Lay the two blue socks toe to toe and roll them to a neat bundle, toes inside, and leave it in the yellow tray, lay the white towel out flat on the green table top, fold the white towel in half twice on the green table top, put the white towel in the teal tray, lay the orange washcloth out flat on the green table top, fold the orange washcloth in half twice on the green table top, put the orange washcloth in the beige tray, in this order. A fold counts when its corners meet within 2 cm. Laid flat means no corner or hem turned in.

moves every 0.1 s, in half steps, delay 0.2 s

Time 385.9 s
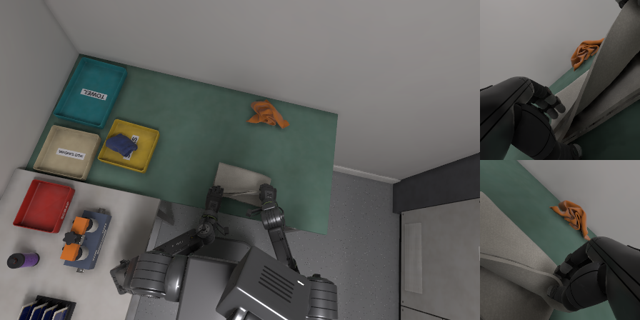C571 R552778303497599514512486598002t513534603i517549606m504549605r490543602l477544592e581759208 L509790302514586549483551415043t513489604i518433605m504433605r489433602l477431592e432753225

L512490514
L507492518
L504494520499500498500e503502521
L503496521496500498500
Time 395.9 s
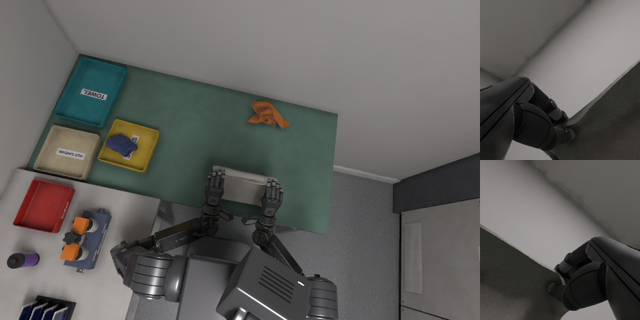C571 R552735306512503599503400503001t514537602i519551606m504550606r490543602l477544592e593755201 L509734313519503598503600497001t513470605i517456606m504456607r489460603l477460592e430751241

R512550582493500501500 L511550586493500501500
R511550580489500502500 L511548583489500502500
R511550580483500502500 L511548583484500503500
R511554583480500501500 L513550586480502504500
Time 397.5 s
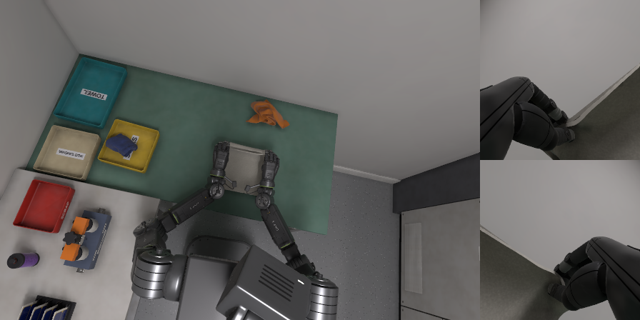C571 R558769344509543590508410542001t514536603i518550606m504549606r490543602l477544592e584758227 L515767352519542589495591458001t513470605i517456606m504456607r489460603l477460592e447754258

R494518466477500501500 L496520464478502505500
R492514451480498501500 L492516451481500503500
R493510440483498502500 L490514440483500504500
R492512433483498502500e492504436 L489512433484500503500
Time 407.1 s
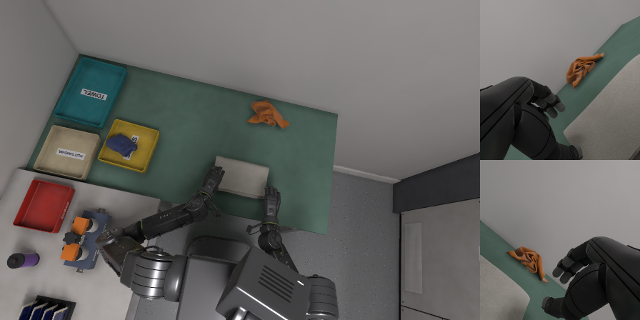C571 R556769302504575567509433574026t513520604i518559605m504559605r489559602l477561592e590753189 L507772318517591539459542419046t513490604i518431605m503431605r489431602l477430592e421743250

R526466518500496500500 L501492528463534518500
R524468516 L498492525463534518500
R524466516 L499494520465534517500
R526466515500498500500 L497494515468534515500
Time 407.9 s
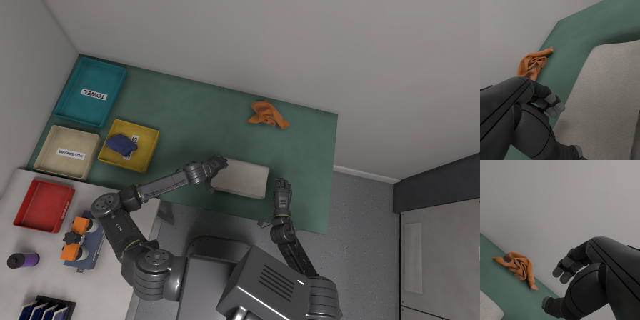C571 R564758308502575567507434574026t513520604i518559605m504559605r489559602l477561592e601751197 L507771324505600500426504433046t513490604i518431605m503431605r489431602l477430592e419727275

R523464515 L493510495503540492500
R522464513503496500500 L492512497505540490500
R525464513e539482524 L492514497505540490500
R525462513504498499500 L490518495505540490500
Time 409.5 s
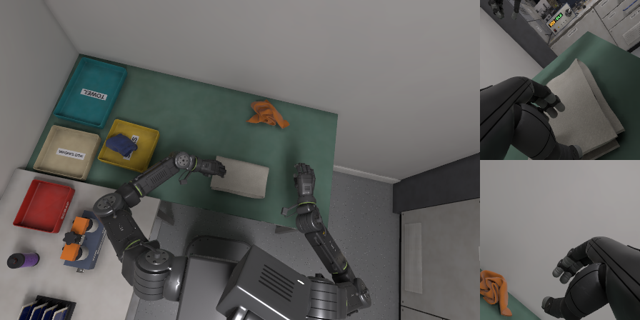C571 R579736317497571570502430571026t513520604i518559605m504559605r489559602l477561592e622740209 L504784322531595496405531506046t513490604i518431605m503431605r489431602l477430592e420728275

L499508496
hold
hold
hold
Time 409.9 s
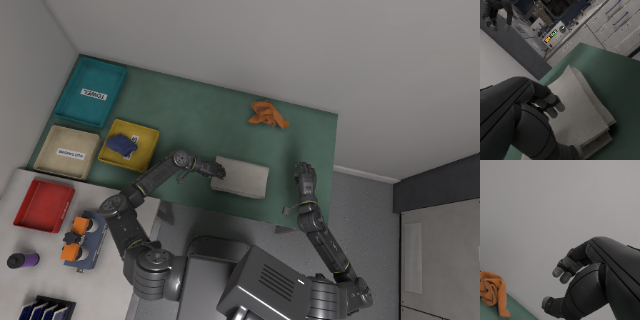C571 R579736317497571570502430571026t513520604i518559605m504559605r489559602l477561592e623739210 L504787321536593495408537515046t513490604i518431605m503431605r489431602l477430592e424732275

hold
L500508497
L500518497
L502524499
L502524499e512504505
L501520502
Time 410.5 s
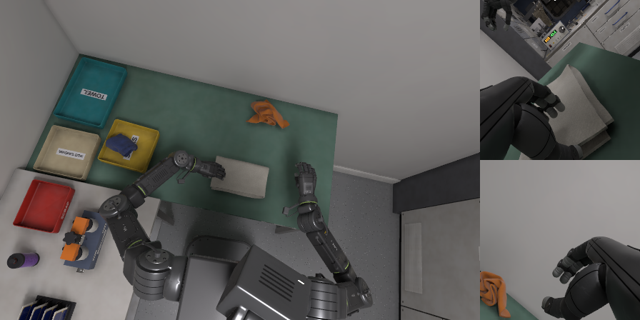C571 R579736317497571570502430571026t513520604i518559605m504559605r489559602l477561592e623739210 L504788321536593495408537515046t513490604i518431605m503431605r489431602l477430592e424733275

L503516500
L502512499
L500508497
L499506498
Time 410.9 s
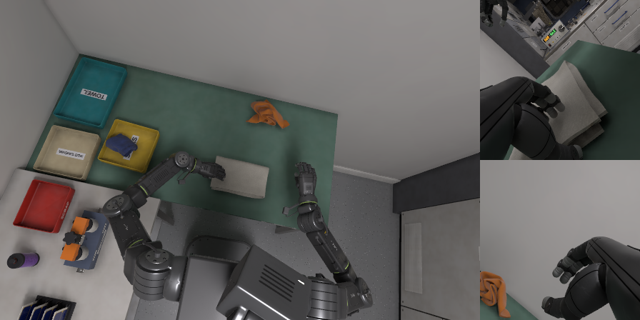C571 R579736317497571570502430571026t513520604i518559605m504559605r489559602l477561592e623739210 L504792321536593495408537515046t513490604i518431605m503431605r489431602l477430592e426733275

Lt500501501
hold
hold
hold
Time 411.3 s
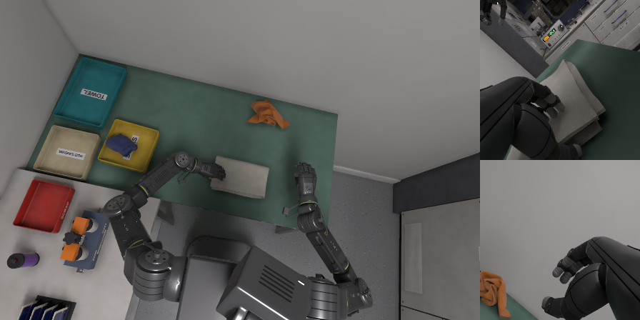C571 R579736317497571570502430571026t513520604i518559605m504559605r489559602l477561592e623739210 L504792321536593495408537515045t513489604i518431605m503431605r489431602l477430592e426734275

L502506499499500496500t499496500i500505500m500505500r500505500l500503500
L503506497498500491500
L503506497498500489500t499496500i500505500m500505500r500505500l500503500
L505504496498500486500t500499500i500501500m500501500r500505500l500505500
L505504496498500486500t500495500i500503500m500502500r500505500l500507500
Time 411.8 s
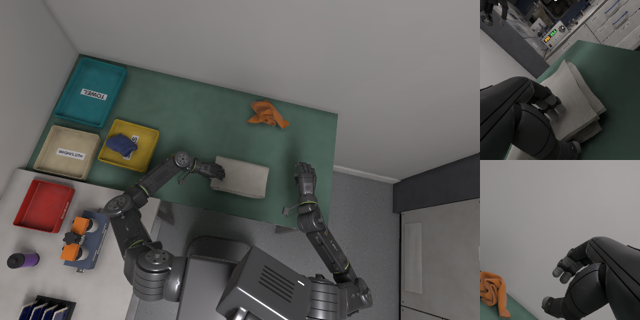C571 R579736317497571570502430571026t513520604i518559605m504559605r489559602l477561592e623739210 L505792321538592494409538515037t513485604i518435605m503435605r489435602l477433592e427734275

L505504496498500486500t501491498i500506499m500503499r500504500
L505504496498500486500t501491498r500503500
L503502497498500486500t500493498i500505499m500504499r500503500l500503500
Lt500498500m500503500r500503500
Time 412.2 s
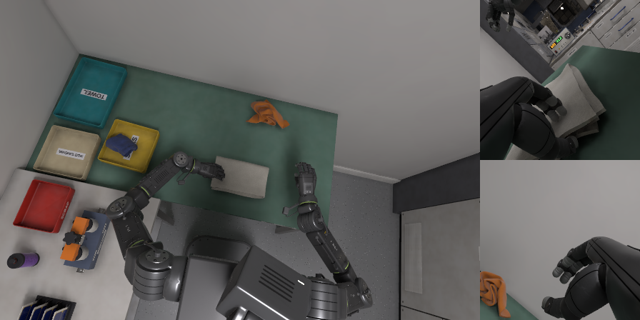C571 R579736317497571570502430571026t513520604i518559605m504559605r489559602l477561592e623739210 L505793321545589493412545515027t513478604i518440605m503438605r489441602l477439592e428736274

Lt500501501i500501501l500503500
Lt500502501r500502500
Lt500502501r500502500l500502500
Lr500503500l500502500
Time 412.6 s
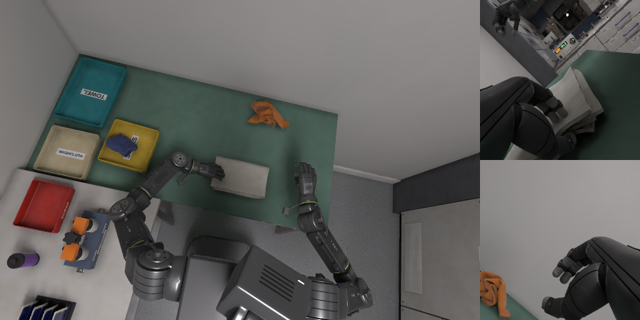C571 R579736317497571570502430571026t513520604i518559605m504559605r489559602l477561592e623739210 L506793321549587493414550514023t513476603i518442605m503440605r489444602l477442592e429737273

Lm500501501
Lt500499500i500501499m500502500l500502499
L502500499t500494499i500504499m500503500
Lt500492498i500505499m500504499r500501500l500501500
L503498497t500492498
L505498496i500504499r500502500l500501500
L505498496t500496499m500503499l500502500
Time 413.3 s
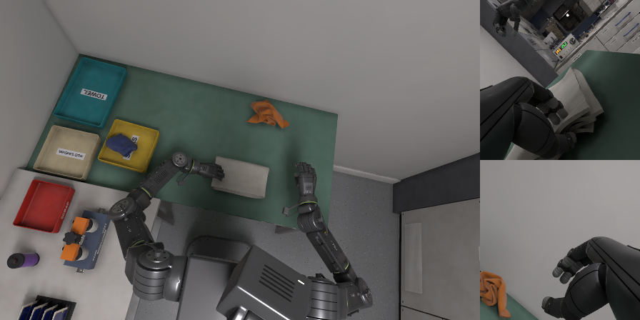C571 R579736317497571570502430571026t513520604i518559605m504559605r489559602l477561592e623739210 L506793321549587493414550514017t513474603i518445605m503443605r489446602l477446591e430738273

L505498496500500503500r500502500
L504498499i500503500m500502500
L504498499501500504500t500498500
L504498499
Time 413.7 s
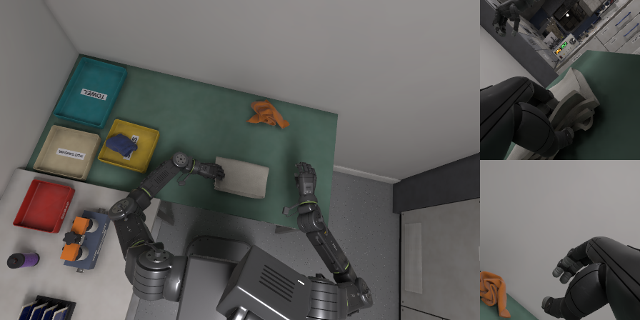C571 R579736317497571570502430571026t513520604i518559605m504559605r489559602l477561592e623739210 L507792321549587493414549514011t514469602i518446604m503445604r489448603l477447592e430737273

L503498497501500504500t500497500i500504499m500502500r500502500l500501500
L503498497t500496499l500502500
L505498496501500504500i500504499m500503500r500502499
Lt500496499r500502499
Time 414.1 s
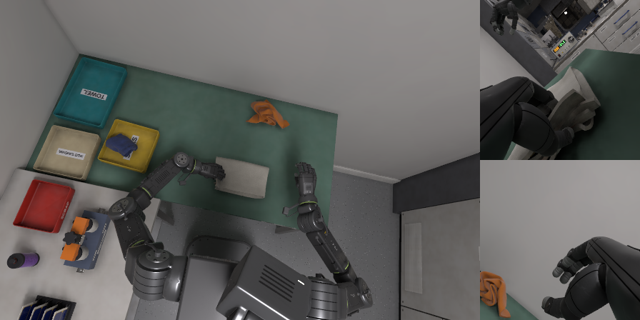C571 R579736317497571570502430571026t513520604i518559605m504559605r489559602l477561592e623739210 L507792321547588493413548515010t514469603i518447605m503446605r489449603l477448592e429737274

Li500504499l500501500
Li499505499m500502499
Lt500496499r500502500l500501500
hold
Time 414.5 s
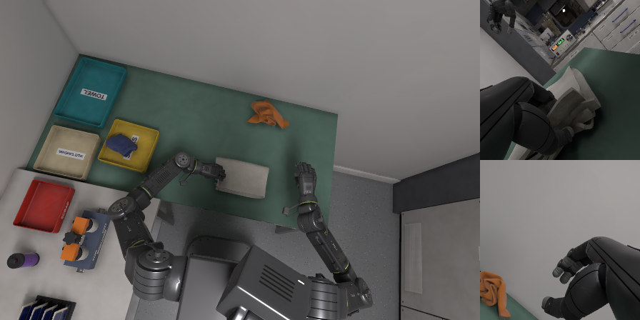C571 R579736317497571570502430571026t513520604i518559605m504559605r489559602l477561592e623739210 L508792320545589493412546515008t514468603i518447605m503447605r489451602l477450592e429737274

Lt500495499
Lm500502500
Lt501488495i500509497m500504498l500501500
Lt502480491i500513495m500507497r500502500
L499498498t502480491i500514495
L499496498
L500494497t502481491m501506498l500501500
L502490499500500503500t502481491i499515495m501507498r501502499
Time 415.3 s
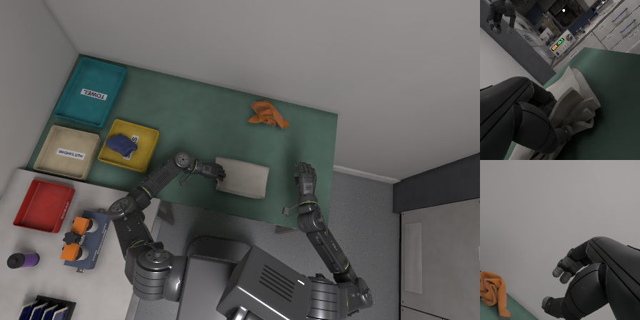C571 R579736317497571570502430571026t513520604i518559605m504559605r489559602l477561592e623739210 L508792320545589493412546515005t514466602i518448605m503449604r489452603l477451592e429737274

L503484497l500501500
L503478497501500504500t502480491r500503499l500501500
L505470496501500504500t502479490i499515494m500507497l500501500
L507464496501500504500l500501500
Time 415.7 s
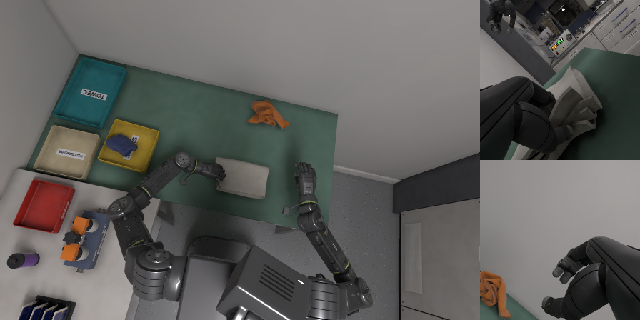C571 R579736317497571570502430571026t513520604i518559605m504559605r489559602l477561592e623739210 L508791320545589493412545515004t514466603i518449605m504450605r490453602l477452592e428736274

L507458496501500504500i499516494r500502500l500501500
L507454496
L506462498500500503500
L505474496
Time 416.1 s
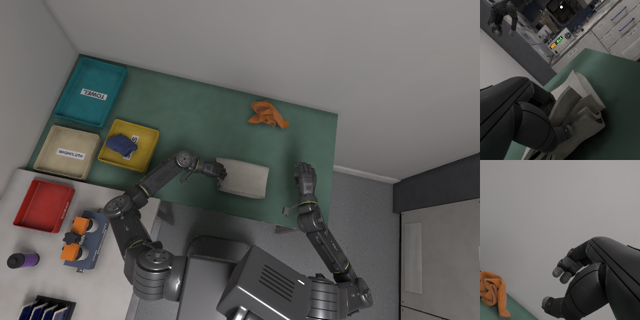C571 R579736317497571570502430571026t513520604i518559605m504559605r489559602l477561592e623739210 L509786320542590494411543515004t514466603i517449606m503451605r489454602l476453592e426734275

Ll500501500
Lt502478490
hold
Lr501502499
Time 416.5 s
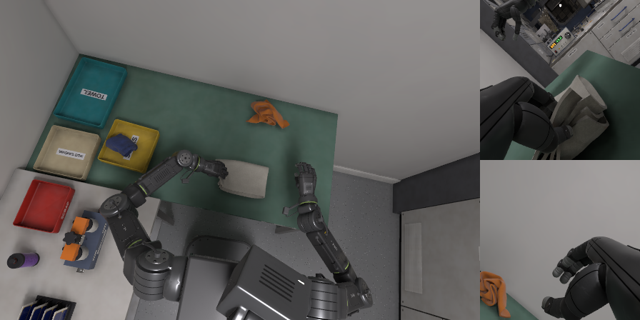C571 R579736317497571570502430571026t513520604i518559605m504559605r489559602l477561592e623739210 L510781320541591494410541515004t513466603i517449606m503451605r489454603l476454592e424732275

Lm501507497
L506488498i500517493
L519470497500498503500e496484514
L529454496500496506500t502478489m500508497
L534444497498494507500i498517494r500502500
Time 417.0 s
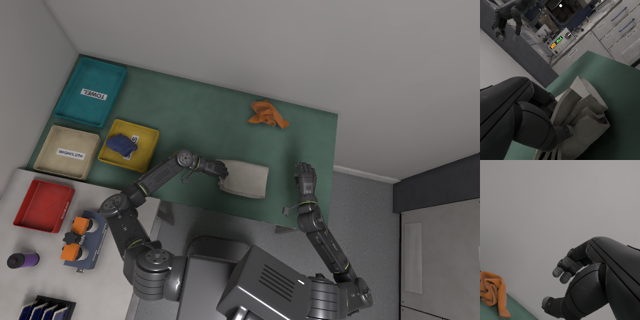C571 R579736317497571570502430571026t513520604i518559605m504559605r489559602l477561592e623739210 L510780320541591494410541515004t514466603i518449606m504451605r490455602l476455592e424732276

L534442497498496507500
L533444498497496505500r500502500l500501500
L533442498497496505500t502477489i499517493m500508497r500502499
L533442498497496505500
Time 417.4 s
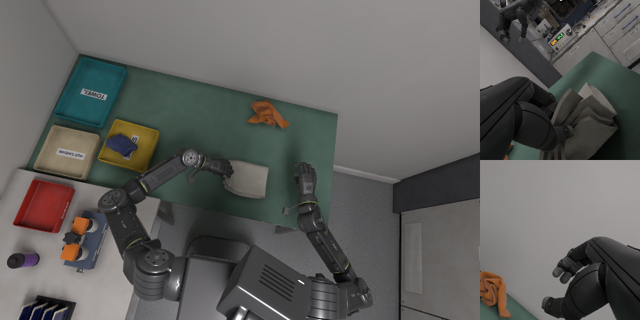C571 R579736317497571570502430571026t513520604i518559605m504559605r489559602l477561592e623739210 L515772320537593494408538512003t514466603i518449606m503452605r490455603l476455592e424728279

L534440500498494507500r500502499
L535440501500492506500t502476488i498517493l501501500
L537440503500492506500r500502500
L538442501498492504500
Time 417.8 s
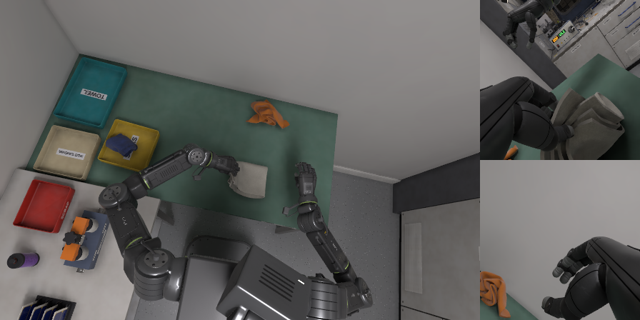C571 R579736317497571570502430571026t513520604i518559605m504559605r489559602l477561592e623739210 L521763320534594493407535509003t514467604i519450606m503452605r489456602l476456592e425725283

L535442501498492504500
L535442501500490506500e517470533
L534440503500490506500
L530438504500490506500m501508496
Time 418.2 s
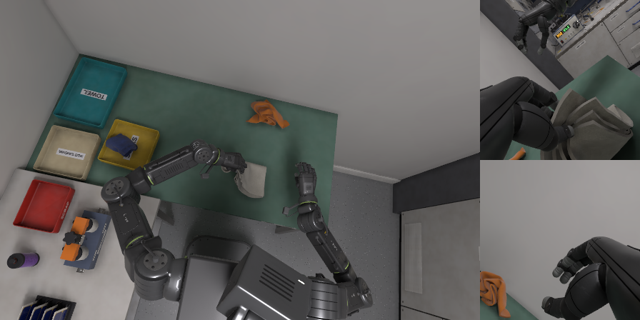C571 R579736317497571570502430571026t513520604i518559605m504559605r489559602l477561592e623739210 L526754321531595494405532505003t514467604i520450606m503452605r489457603l477457592e427721287

L525436505498488504500
L522436507498486501500
L519434510498482501500
L517434514498480501500
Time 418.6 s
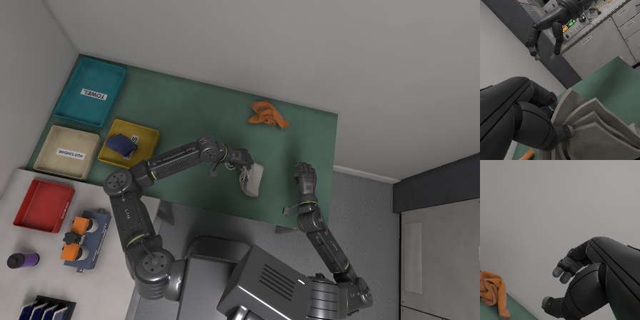C571 R579736317497571570502430571026t513520604i518559605m504559605r489559602l477561592e623739210 L531744322529596496404529499003t514467604i521450606m504452605r489457603l477457592e430716292

L516434515499480498500
L513438518499480498500
L507442518500478497500
L503450516502474496500
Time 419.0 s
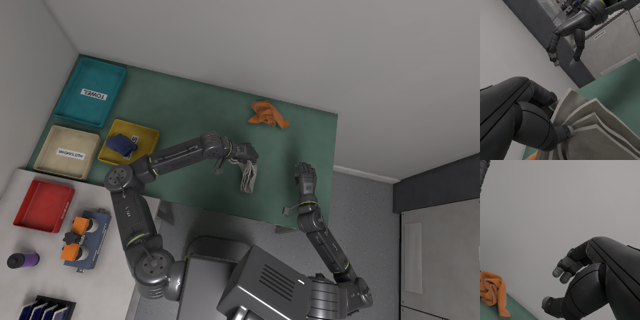C571 R579736317497571570502430571026t513520604i518559605m504559605r489559602l477561592e623739210 L534734324529596498405528488003t514467604i521450606m504452605r489457603l477457592e432712295

L498454513502472493500
L493458514503470492500
L488460513505470490500
L485462513505470490500
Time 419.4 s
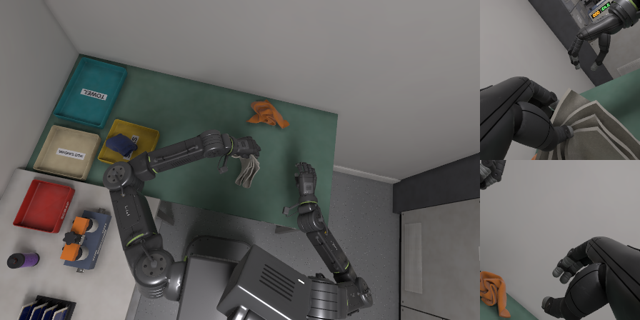C571 R579736317497571570502430571026t513520604i518559605m504559605r489559602l477561592e623739210 L535726327531595502408530475003t514467604i521450606m504452605r489457603l477457592e432709297

L484464512505472490500
L481468511503472492500
L479468513503472492500
L478470511503470492500e484494493
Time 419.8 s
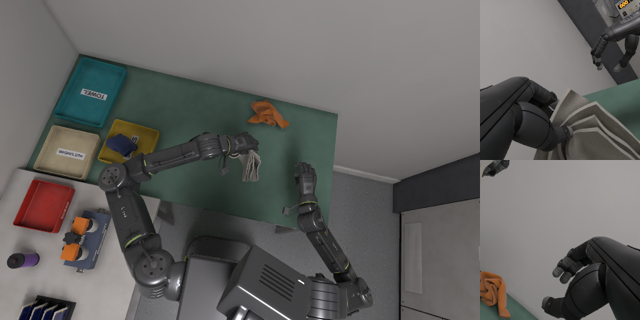C571 R579736317497571570502430571026t513520604i518559605m504559605r489559602l477561592e623739210 L533720330535593510415535461003t513467604i521450606m504452605r489457603l477457592e429708296

L478472511505470490500
L478472511505470490500
L479474513505470490500
L479476513503470492500
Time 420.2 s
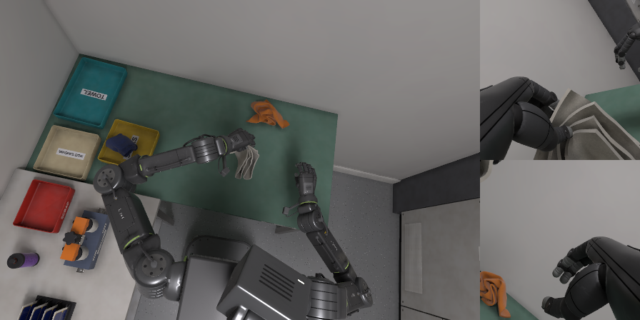C571 R579736317497571570502430571026t513520604i518559605m504559605r489559602l477561592e623739210 L530716333537591517424540449003t512467604i521450606m504452606r489456603l477457592e426707294

L482476513505472493500
L482476513508474493500
L481476511509476495500
L479476510510478497500
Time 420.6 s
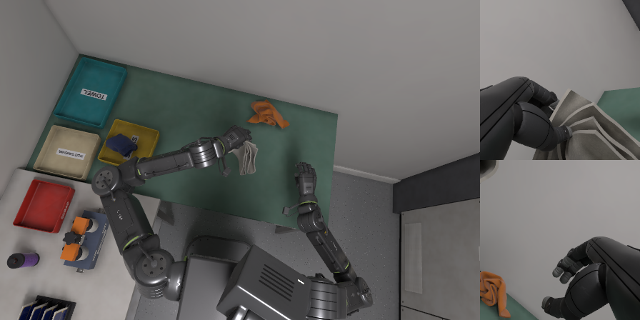C571 R579736317497571570502430571026t513520604i518559605m504559605r489559602l477561592e623739210 L527712335537589525435544439003t512467604i521450606m504451606r489456603l477457592e425708293

L478478508510478497500
L478478508512478495500
L477480510510478494500
L475482511510476494500
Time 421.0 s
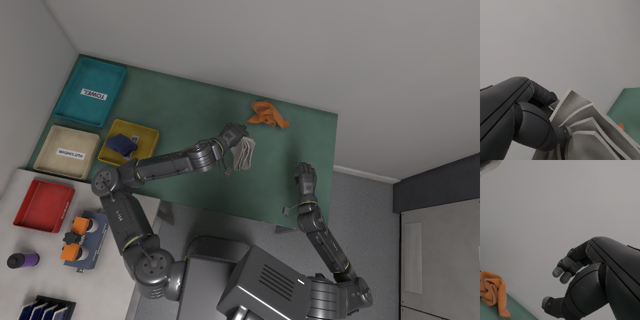C571 R579736317497571570502430571026t513520604i518559605m504559605r489559602l477561592e623739210 L524708338536587534444549433003t512466603i521450606m504451606r489456603l477457592e425708293

L476482512509476495500
L475482514510476497500
L476484512510478497500
L475484511512478495500
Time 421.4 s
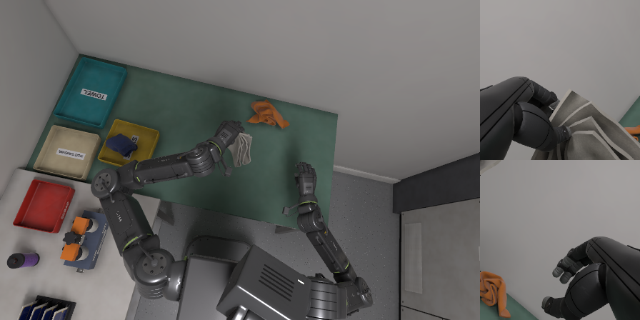C571 R579736317497571570502430571026t513520604i518559605m504559605r489559602l477561592e623739210 L520705340533584543454554430003t511466603i521450606m504451606r489456603l477457592e424709292

L478488508509482495500
hold
hold
hold
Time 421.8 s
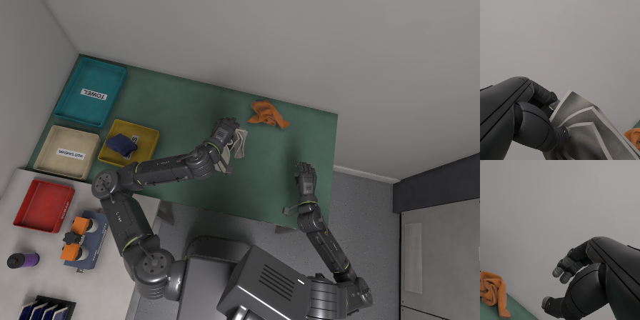C571 R579736317497571570502430571026t513520604i518559605m504559605r489559602l477561592e623739210 L516703343530581551464559428003t511466603i521451606m504451606r489456603l477457592e424711291

L497498497501498502500
hold
hold
hold
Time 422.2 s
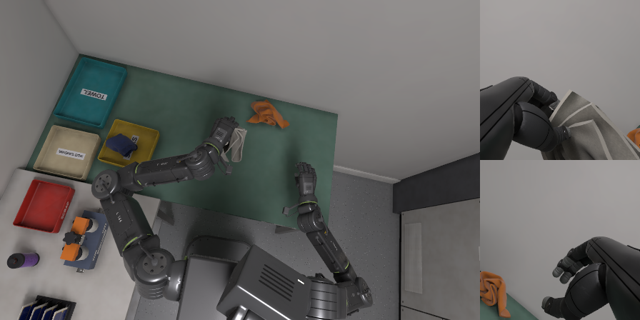C571 R579736317497571570502430571026t513520604i518559605m504559605r489559602l477561592e623739210 L515703343529580552465560428003t511466603i521451606m504451606r489456603l477457592e424711291

hold
hold
hold
hold
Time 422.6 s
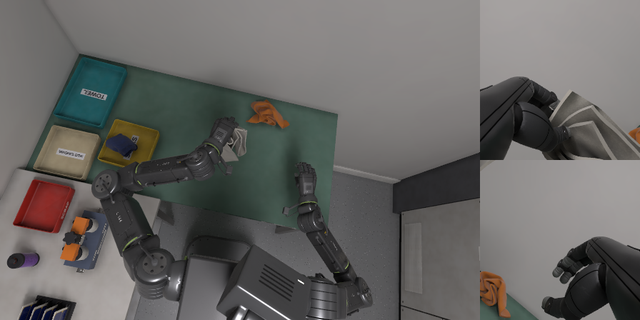C571 R579736317497571570502430571026t513520604i518559605m504559605r489559602l477561592e623739210 L515703343529580552465559428003t511466603i521451606m504451606r489456603l477457592e424711291

hold
hold
hold
hold
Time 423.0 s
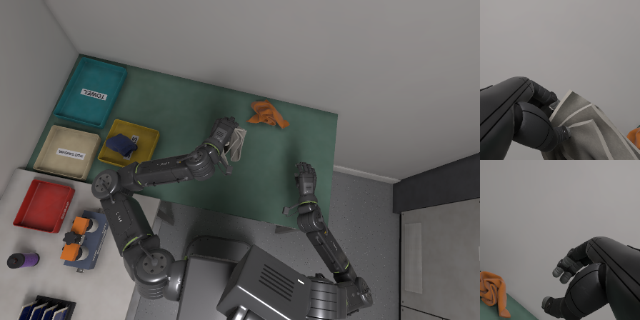C571 R579736317497571570502430571026t513520604i518559605m504559605r489559602l477561592e623739210 L515703343529580552465560428003t511466603i521451606m504451606r489456603l477457592e424711291

hold
R500498497500488500500 L500498497
R502498499500474500500e547446496
R503500497500464500500
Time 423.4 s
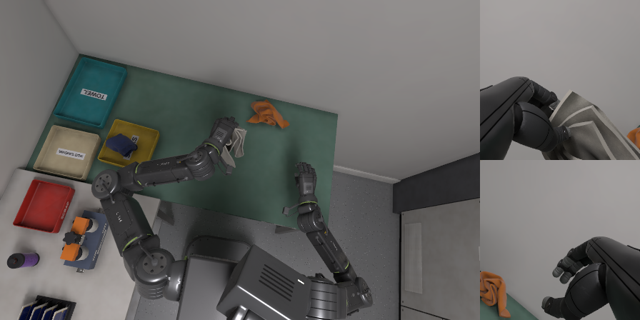C571 R579736317497571570502430571026t513520604i518559605m504559605r489559602l477561592e623739210 L515703343529580552465560428003t511466603i521451606m504451606r489456603l477457592e424711291

R505500496498460501500
R503500497498458501500
R502498499500456503500
R502498499500456503500
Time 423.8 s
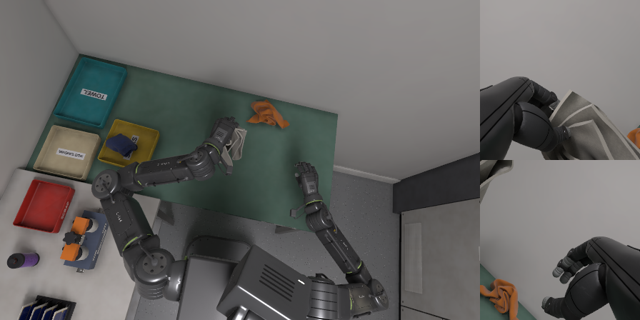C571 R579736317484571568488430570026t513520604i518559605m504559605r489559602l477561592e631730209 L516703343529580552465560428003t511466603i521451606m504451606r489456603l477457592e424711291

R503498500500458503500
R504498499498458501500
R504498499498458501500
R504496499498458501500
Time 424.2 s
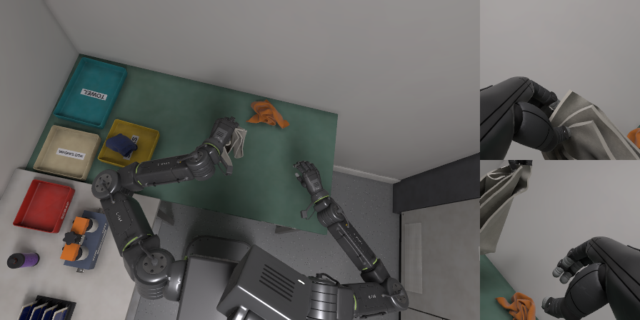C571 R579736317467571562473430566026t513520604i518559605m504559605r489559602l477561592e639718211 L516703343529580552465560428003t511466603i521451606m504451606r489456603l477457592e424711291

R506496500500458503500
R507496499498458501500
R507498499498458501500
R506500498498458501500
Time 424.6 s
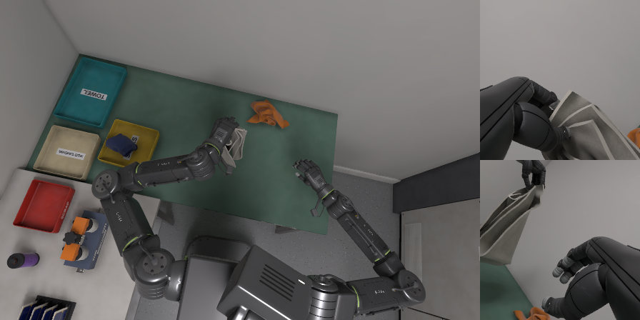C571 R578736318453571553459429558026t513520604i518559605m504559605r489559602l477561592e643705217 L516703343529580552465560428003t511466603i521451606m504451606r489456603l477457592e424711291

R504500499497460500500
R502500499499470498500
hold
hold
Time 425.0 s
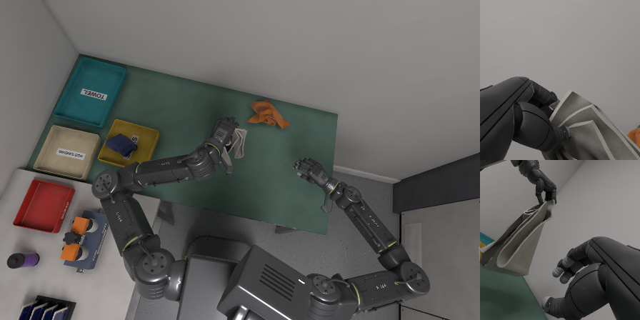C571 R579736317442570541447429547026t513520604i518559605m504559605r489559602l477561592e644700223 L516703343529580552465560428003t511466603i521451606m504451606r489456603l477457592e424711291

R497498497500498500500
hold
hold
hold
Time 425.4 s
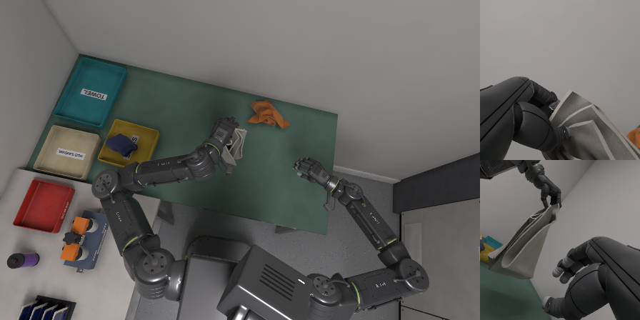C571 R579736317440571537445430545026t513520604i518559605m504559605r489559602l477561592e644700225 L516703343529580552465560428003t511466603i521451606m504451606r489456603l477457592e424711291

hold
hold
R497498497
hold
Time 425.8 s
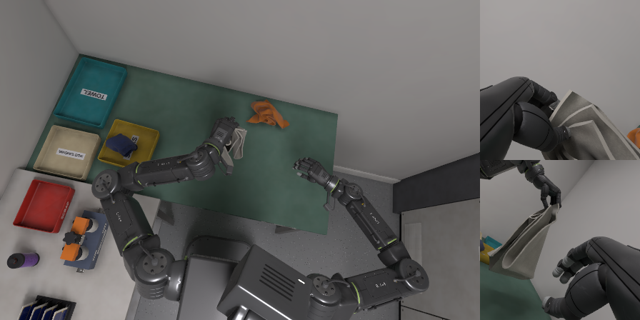C571 R579736317440571537445430545026t513520604i518559605m504559605r489559602l477561592e644701226 L516703343529580552465559428003t511466603i521451606m504451606r489456603l477457592e424711291

R497498497
hold
hold
hold
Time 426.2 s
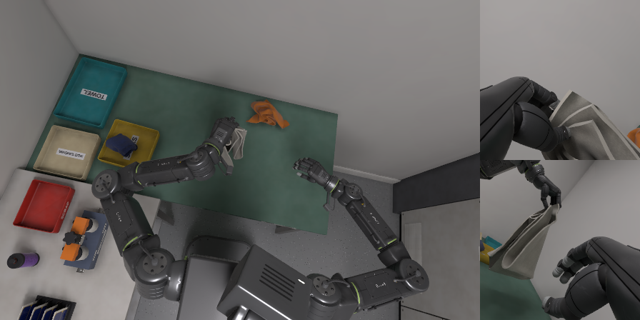C571 R579736317440571537445430545026t513520604i518559605m504559605r489559602l477561592e644700225 L516703343529580552465559428003t511466603i521451606m504451606r489456603l477457592e424711291

hold
hold
hold
hold
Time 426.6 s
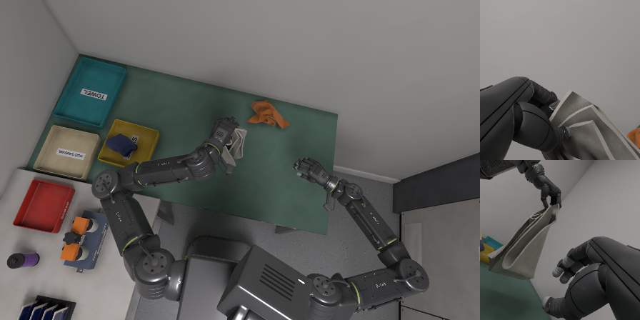C571 R579736317440571537445430545026t513520604i518559605m504559605r489559602l477561592e644700225 L516703343529580552465559428003t511466603i521451606m504451606r489456603l477457592e424711291

hold
hold
hold
hold
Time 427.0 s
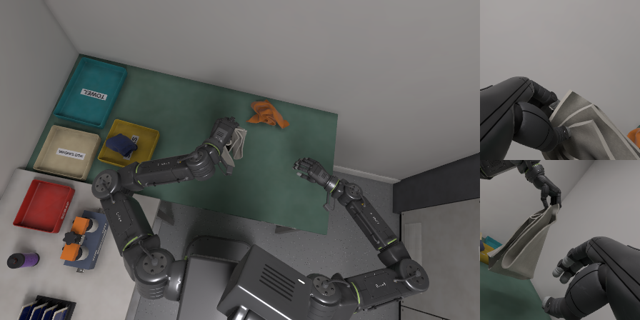C571 R579736317440571537445430545026t513520604i518559605m504559605r489559602l477561592e644700225 L516703343529580552465559428003t511466603i521451606m504451606r489456603l477457592e424711291

hold
hold
hold
hold
hold
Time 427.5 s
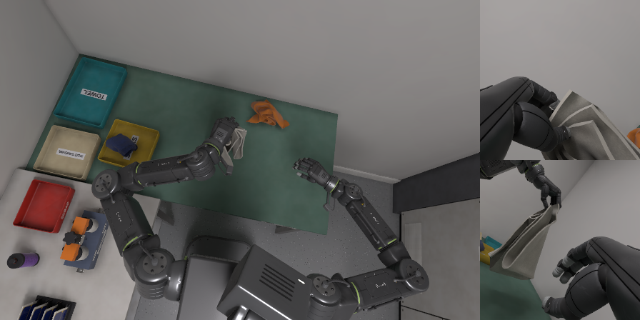C571 R579736317440571537445430545026t513520604i518559605m504559605r489559602l477561592e644700225 L516703343529580552465559428003t511466603i521451606m504451606r489456603l477457592e424711291

hold
hold
hold
hold
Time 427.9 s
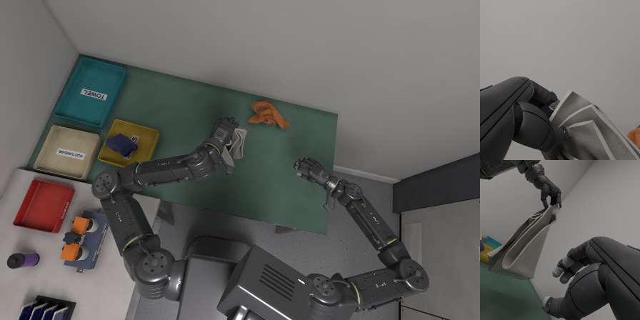C571 R579736317440571537445430545026t513520604i518559605m504559605r489559602l477561592e644700225 L516703343529580552465559428003t511466603i521451606m504451606r489456603l477457592e424711291

hold
hold
hold
hold
hold
